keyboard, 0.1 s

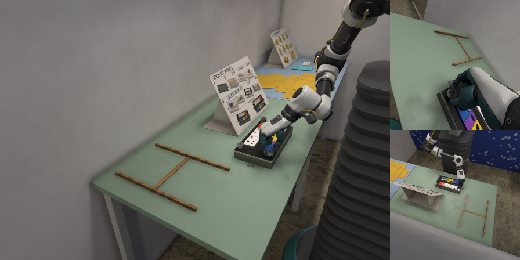R 252 531 778, -1 100 0, -100 -1 -3, 7, tips 8 30 124, 22 61 125, 7 44 70, -10 42 63, -22 41 57. Base. Camera 599, -2 48 87, 100 4 0

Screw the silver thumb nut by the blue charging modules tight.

> x7
